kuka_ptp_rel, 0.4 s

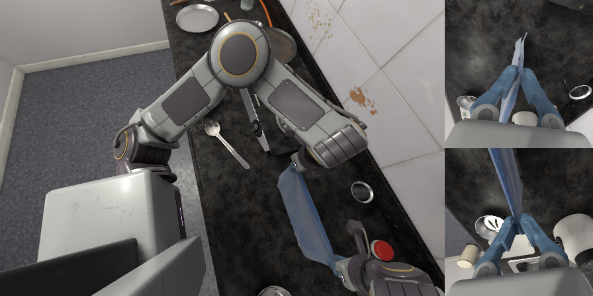R joints 135 6 38 93 42 -42 -97, 422 -117 238, 0 0 -100, 100 1 0, 2. L joints 128 15 51 92 61 -36 75, 417 132 239, -1 0 -100, 100 2 -1, 2. Torso joints 572. Base. Camera 173 54 739, 8 35 -93, 97 -23 0

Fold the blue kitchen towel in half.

R: PTP_REL {A1 -5.29, A2 -4.79, A3 -4.18, A4 -12.49, A5 -1.75, A6 -5.07, A7 -3.48}
R: GRIP(0.0)
L: PTP_REL {A1 -3.96, A2 -6.04, A3 -4.77, A4 -13.57, A5 -1.44, A6 -5.04, A7 -5.92}
L: GRIP(2.2)
